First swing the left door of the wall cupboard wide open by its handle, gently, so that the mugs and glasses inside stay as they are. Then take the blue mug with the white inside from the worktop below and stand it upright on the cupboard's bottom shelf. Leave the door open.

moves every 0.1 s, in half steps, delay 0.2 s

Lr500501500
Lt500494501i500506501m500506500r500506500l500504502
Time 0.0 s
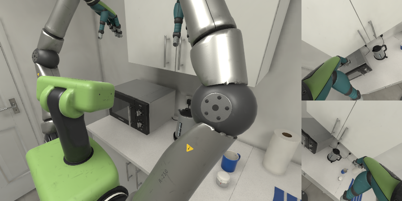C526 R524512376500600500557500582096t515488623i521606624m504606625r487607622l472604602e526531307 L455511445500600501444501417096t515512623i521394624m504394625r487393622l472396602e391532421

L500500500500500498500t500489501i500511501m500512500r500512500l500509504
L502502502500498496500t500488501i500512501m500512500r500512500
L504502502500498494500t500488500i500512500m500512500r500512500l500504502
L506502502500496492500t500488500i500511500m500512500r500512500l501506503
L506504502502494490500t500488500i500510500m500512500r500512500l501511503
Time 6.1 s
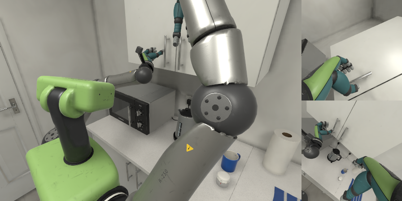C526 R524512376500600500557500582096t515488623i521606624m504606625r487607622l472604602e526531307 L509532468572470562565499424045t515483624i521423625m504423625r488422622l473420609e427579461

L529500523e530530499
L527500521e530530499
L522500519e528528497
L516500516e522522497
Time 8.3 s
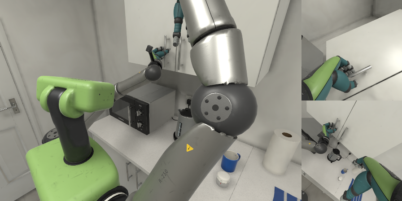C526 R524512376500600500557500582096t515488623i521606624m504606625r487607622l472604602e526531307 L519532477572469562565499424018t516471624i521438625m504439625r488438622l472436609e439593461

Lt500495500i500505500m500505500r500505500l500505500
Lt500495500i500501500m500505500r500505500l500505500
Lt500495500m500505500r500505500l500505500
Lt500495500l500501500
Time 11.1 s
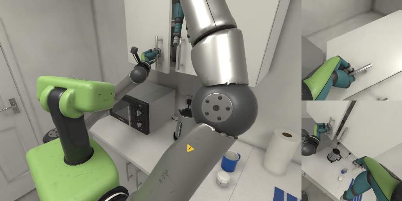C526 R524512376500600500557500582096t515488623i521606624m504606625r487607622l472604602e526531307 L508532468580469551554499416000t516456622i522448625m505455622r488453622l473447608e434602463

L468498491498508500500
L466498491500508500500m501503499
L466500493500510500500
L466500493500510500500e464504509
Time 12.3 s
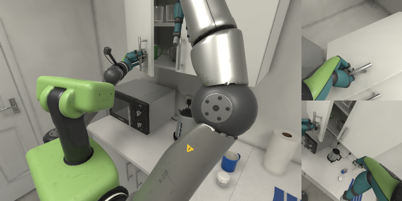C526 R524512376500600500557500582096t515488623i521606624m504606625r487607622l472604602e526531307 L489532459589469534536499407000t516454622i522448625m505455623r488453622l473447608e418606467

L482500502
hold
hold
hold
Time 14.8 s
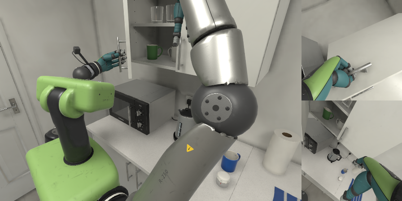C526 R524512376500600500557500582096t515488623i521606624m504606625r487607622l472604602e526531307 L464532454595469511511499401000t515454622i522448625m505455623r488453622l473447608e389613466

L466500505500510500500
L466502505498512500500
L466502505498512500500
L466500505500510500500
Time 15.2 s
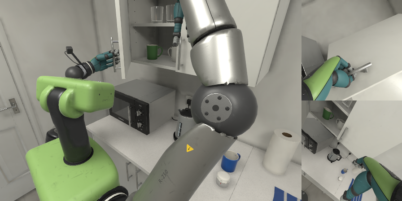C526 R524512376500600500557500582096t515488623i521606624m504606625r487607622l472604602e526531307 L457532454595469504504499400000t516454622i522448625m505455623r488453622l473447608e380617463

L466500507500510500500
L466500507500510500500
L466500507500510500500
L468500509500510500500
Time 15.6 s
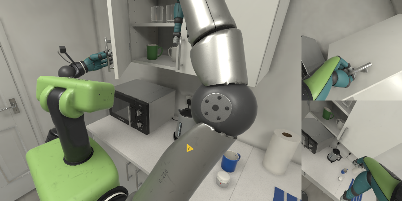C526 R524512376500600500557500582096t515488623i521606624m504606625r487607622l472604602e526531307 L449532455595469496496499400000t516453622i522448625m505455623r488453622l473447608e378623461

L468498509500510500500t503479490i498516493m500503499
L470500511500510500500
L470500511500510500500t503477488i495516493m500504498
L468498511500510500500
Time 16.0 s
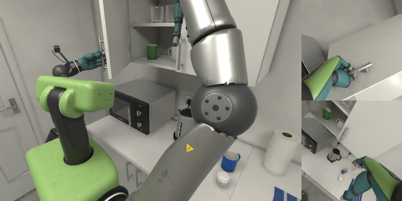C526 R524512376500600500557500582096t515488623i521606624m504606625r487607622l472604602e526531307 L442532456595469489488499401000t516453622i524448625m505455623r488453622l473447608e380628461

L468498513500510500500i492515493
L468498513502510498500r500499500
L470498515502510498500i494517492
L472500517500510500500t505479489i498519491
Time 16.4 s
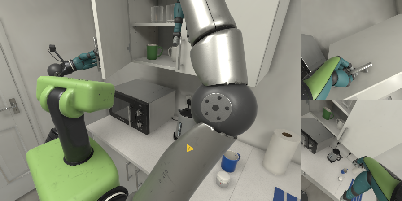C526 R524512376500600500557500582096t515488623i521606624m504606625r487607622l472604602e526531307 L435532458594470482481498402000t516451621i525449625m504456623r488454621l473447608e381630461

L472502517500510500500
L472500517500510500500
L474500517500510500500i496518491
L472500519500510500500
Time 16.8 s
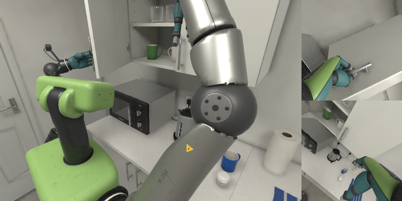C526 R524512376500600500557500582096t515488623i521606624m504606625r487607622l472604602e526531307 L428532460592469475474499404000t515451621i523449625m504455623r488454621l473447608e383632461

L474500519500510500500
L474500521500510500500t506480489
L475502523500510500500
L473502523500510500500
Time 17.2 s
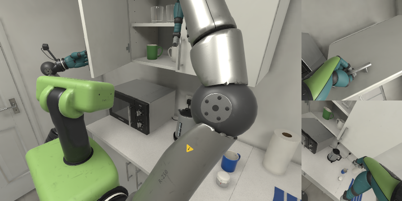C526 R524512376500600500557500582096t515488623i521606624m504606625r487607622l472604602e526531307 L422532463590469468466499406000t514451621i521448626m504455623r488453621l473447608e383632461

L475502523500510502500i498520491
L477502523500510502500
L477502523498510500500
L477502525498510500500m501504498
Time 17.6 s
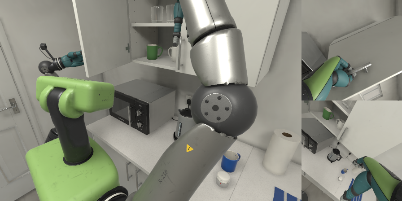C526 R524512376500600500557500582096t515488623i521606624m504606625r487607622l472604602e526531307 L415532466587469462460499409000t515451621i521447626m504455623r488453621l473447608e383631461

L477502525500508500500i498521490
L481502522500508500500
L482502518500508500500
L486500518500508500500
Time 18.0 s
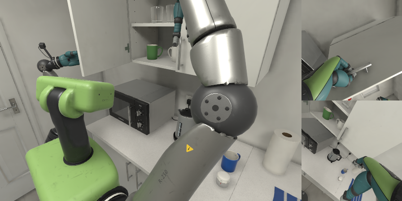C526 R524512376500600500557500582096t515488623i521606624m504606625r487607622l472604602e526531307 L409532470584469456453499412000t515451621i521447626m505456623r488453621l473447608e382629461

L488500516498506500500
L490500514498504500500
L492500512500504500500
L494500512500504500500
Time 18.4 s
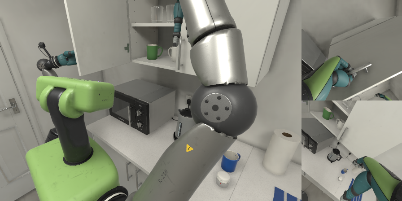C526 R524512376500600500557500582096t515488623i521606624m504606625r487607622l472604602e526531307 L405532473582469451449499414000t515451621i522447626m505456623r488453621l473447608e381628461

L498500510
L500500506
L502500506
hold
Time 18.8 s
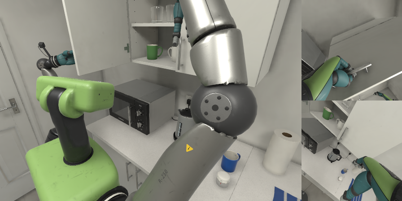C526 R524512376500600500557500582096t515488623i521606624m504606625r487607622l472604602e526531307 L403532475580469449447499415000t515451621i522447626m505456623r488454621l473447608e380627461

Lt505480490
L504500502500502502500
hold
Li497521489
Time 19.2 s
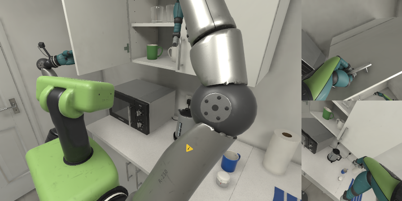C526 R524512376500600500557500582096t515488623i521606624m504606625r487607622l472604602e526531307 L403532475580469449447499415000t515451621i522447626m505456623r488454621l473447608e380626461

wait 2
L502500504498500500500
L500500506
L498500510500502500500
L496500510t506480490
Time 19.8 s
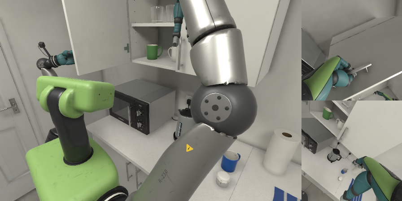C526 R524512376500600500557500582096t515488623i521606624m504606625r487607622l472604602e526531307 L402532475580469449446499416000t515451621i523448625m505456623r488453621l473447608e380626461

L496500510500502500500
L496500510
L496500510498504500500
L496500510
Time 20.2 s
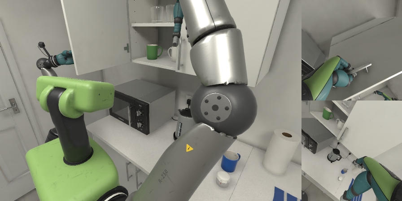C526 R524512376500600500557500582096t515488623i521606624m504606625r487607622l472604602e526531307 L401532477579469448445499417000t515451621i523448625m505456623r488454621l473447608e379625461

L496500510500502502500
L496502510500502502500
L494502512500502500500i496521490
L496502512500504500500
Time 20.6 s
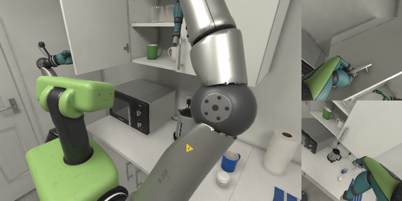C526 R524512376500600500557500582096t515488623i521606624m504606625r487607622l472604602e526531307 L399532478578469446443499418000t515451621i523448625m505456623r488454621l473447608e378624461

L496502512t506481490
L496502510498502500500i496522489
L496502512498502500500
L496502512500502500500
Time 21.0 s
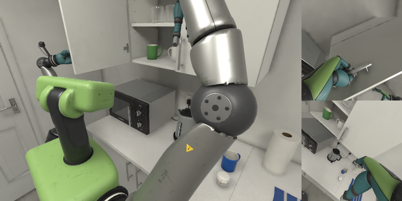C526 R524512376500600500557500582096t515488623i521606624m504606625r487607622l472604602e526531307 L397532480577470444441499419000t516451621i523447626m505456623r488454621l473447608e378623461

L496502512500502500500
L496502512500504500500
L496502510
L496502510498502502500
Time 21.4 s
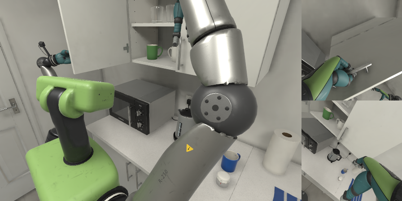C526 R524512376500600500557500582096t515488623i521606624m504606625r487607622l472604602e526531307 L396532482576469443440499420000t516451621i523448626m505456623r488454621l473447608e377622461

L496502510498502502500
L494500512498502500500i496523488
L494500512500502500500
L494500512500502500500
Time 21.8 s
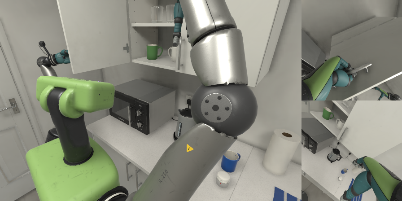C526 R524512376500600500557500582096t515488623i521606624m504606625r487607622l472604602e526531307 L394532483575470441438499422000t516451621i523447626m505456623r488454621l473447608e375620461

L496500512500504500500
L496500512
L496500512498502500500
L496500512
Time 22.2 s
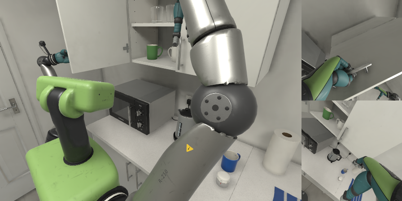C526 R524512376500600500557500582096t515488623i521606624m504606625r487607622l472604602e526531307 L392532485573470439436499423000t515451621i523448626m505456623r488454621l473447608e374618461

L496500512500502500500
L496500512500504500500
L496502512
L496502512500502500500
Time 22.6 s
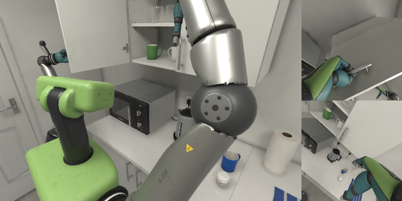C526 R524512376500600500557500582096t515488623i521606624m504606625r487607622l472604602e526531307 L391532487573470438435499424000t515451621i522448626m505456623r488454621l473447608e373617460

L498500510
L500500508498502500500r499499501
L500500506
L502500506
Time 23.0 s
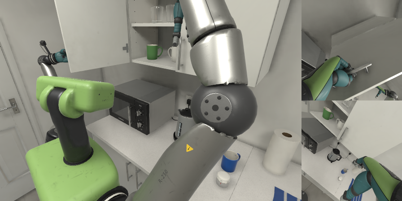C526 R524512376500600500557500582096t515488623i521606624m504606625r487607622l472604602e526531307 L389532489571470437433499425000t515451621i523448626m505456623r488454621l473447608e372615460

hold
Lt507481490
L504502502
hold
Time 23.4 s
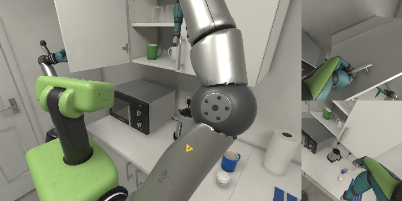C526 R524512376500600500557500582096t515488623i521606624m504606625r487607622l472604602e526531307 L389532490571469437433499426000t515451621i522448626m505456623r488454621l473447608e372614460

hold
L500500502500500500500
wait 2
L502500500i497523488
L500500500
hold
Lt507482490i498523488
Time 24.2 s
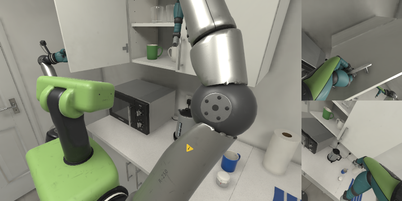C526 R524512376500600500557500582096t515488623i521606624m504606625r487607622l472604602e526531307 L389532490571470437433499426000t515451621i521447626m505456623r487454621l473447608e372614460

hold
Lt505485491i499519491m499503499
Lt501495496i500506498m499501500
Lt499503499i502497502m499498501
Lt499504499i503496502m500497501l500499500
Lt499505500i501496501m500496501r500497500l500497500
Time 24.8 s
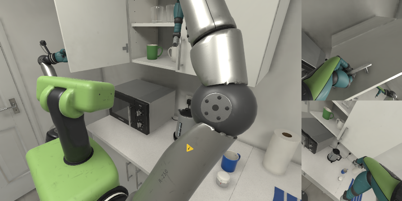C526 R524512376500600500557500582096t515488623i521606624m504606625r487607622l472604602e526531307 L389532490571470437433499426000t515452620i521446626m504457623r487454621l473447608e371614460

Lt498505500i501497500m500495501r500496500l500497500
Lt498508501i500498499m499493502r500494500l500495500
Lt497517503i500490499m499484504r500484501l500490501
Lt497523503i499483496m499481502r500481501l499490501
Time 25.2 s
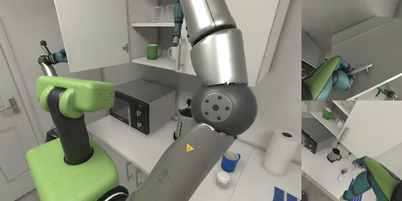C526 R524512376500600500557500582096t515488623i521606624m504606625r487607622l472604602e526531307 L389532490571469437433498426000t516455619i523443628m504454622r487451621l473444608e372614460

Lt499523502i499481496m500477501r500481500l500487501
Lt501514502i499488499r500488500l500489500
Li500496501r500493500l501490500
Lt501501501i500501501
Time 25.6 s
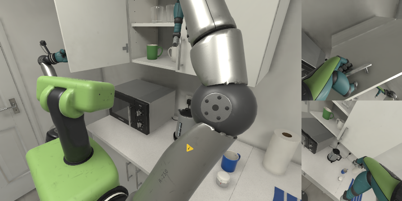C526 R524512376500600500557500582096t515488623i521606624m504606625r487607622l472604602e526531307 L389532490571469437433499426038t513480622i522425624m503430625r487429622l472429610e372614460

L502500502m501499500
L502500504
L500502504
L498502504t500499501
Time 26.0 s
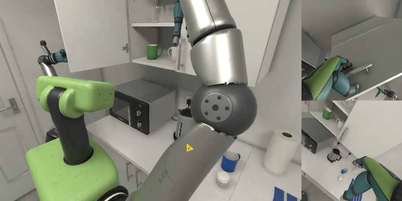C526 R524512376500600500557500582096t515488623i521606624m504606625r487607622l472604602e526531307 L389532490571469437433499426044t514483624i521424625m504424626r487425622l473422610e372614460

L496500504t501499501
hold
L498500502
L496500502
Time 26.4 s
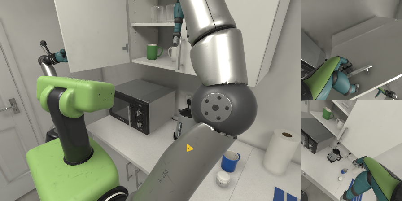C526 R524512376500600500557500582096t515488623i521606624m504606625r487607622l472604602e526531307 L388532491571469437433499426043t515482624i521424625m504424626r487424622l473422610e371613460

L496500502
hold
L500500502
hold
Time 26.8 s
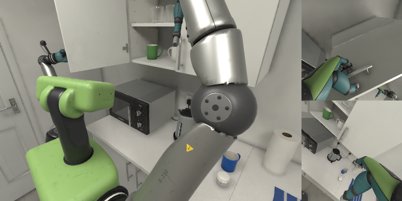C526 R524512376500600500557500582096t515488623i521606624m504606625r487607622l472604602e526531307 L388532492571469436433499426043t515482624i521424625m504424626r487424622l473422610e371613460

hold
L492500506t500501500i500499500m500499500r500498500l500498500
L484500512t500507500i500493500m500493500r500492500l500493500
L476502519t500513500i500488500m500488500r500487500l500488499
